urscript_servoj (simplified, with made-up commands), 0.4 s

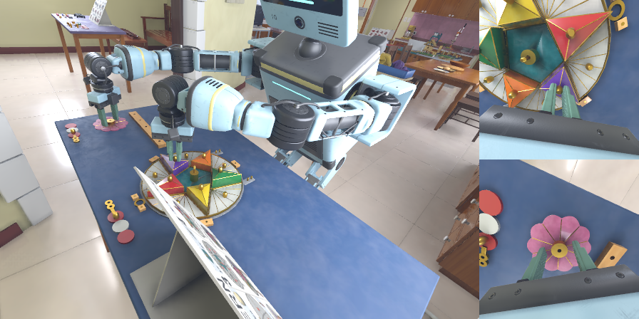R joints 115 41 -82 45 -96 90 -120, 651 -456 18, -1 0 -100, -83 -56 0, 51. L joints 120 -7 -87 54 -91 93 -68, 571 -71 58, -3 -1 -100, 78 -63 -2, 13. Torso joints 348. Base. Camera 836 469 495, -58 -57 -58, -76 63 14
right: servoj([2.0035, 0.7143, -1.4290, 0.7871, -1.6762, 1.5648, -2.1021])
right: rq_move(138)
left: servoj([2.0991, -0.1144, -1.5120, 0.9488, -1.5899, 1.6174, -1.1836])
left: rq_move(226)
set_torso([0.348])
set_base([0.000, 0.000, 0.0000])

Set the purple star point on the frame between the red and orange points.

right: servoj([2.0034, 0.7136, -1.4290, 0.7855, -1.6763, 1.5647, -2.1029])
left: servoj([2.0949, -0.1175, -1.5142, 0.9408, -1.5918, 1.6131, -1.1894])
left: rq_move(177)
set_base([0.000, 0.000, -0.0001])
